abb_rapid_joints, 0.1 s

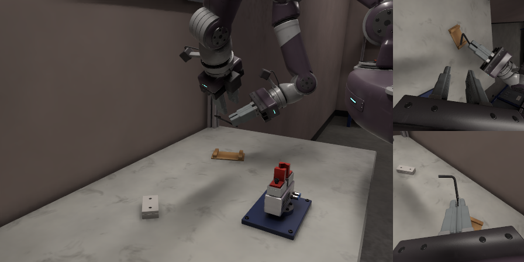R joints 18 40 45 118 -36 -80 143, 427 -171 145, 81 35 -46, 53 -78 34, 4. L joints -12 24 30 99 69 42 102, 417 -33 222, -2 -64 -77, -51 -66 55, 32. Torso joints 847. Base. Camera 238 702 378, 32 -90 -29, -94 -33 0
T_ROB_R: MoveAbsJ [17.7,39.7,44.8,117.5,-36.0,-79.8,142.6], vmax, fine, tool0;
T_ROB_R: g_MoveTo 3.9;
T_ROB_L: MoveAbsJ [-12.4,24.0,30.1,99.0,69.1,42.1,101.5], vmax, fine, tool0;
T_ROB_L: g_MoveTo 31.7;
Set_torso [847.2];
Set_base [0.0,0.0,0.0];

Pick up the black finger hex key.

T_ROB_R: MoveAbsJ [21.2,49.3,48.5,106.6,-53.9,-90.8,134.9], vmax, fine, tool0;
T_ROB_R: g_MoveTo 0.0;
T_ROB_L: MoveAbsJ [-12.5,24.2,30.5,98.8,70.5,42.1,101.5], vmax, fine, tool0;
